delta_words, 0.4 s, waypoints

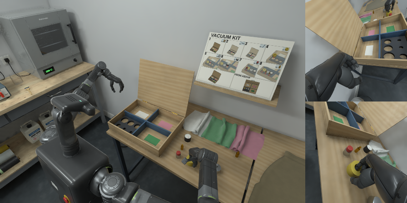R 181 872 555, 0 100 0, -16 0 99, 13, tips 15 27 125, 15 66 126, 6 44 74, -10 40 66, -21 39 60. L -324 725 1120, -1 98 -18, -100 -1 1, 31, tips 15 -23 124, 21 -70 125, 4 -70 125, -12 -70 121, -27 -72 109. Base. Camera 903, -3 60 80, 100 6 0

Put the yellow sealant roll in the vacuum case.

R down 1 close 9t500507500i500494500m500500500r500499500l500500500 L right 0 open 1t500501500i500500500r500500500l500500500
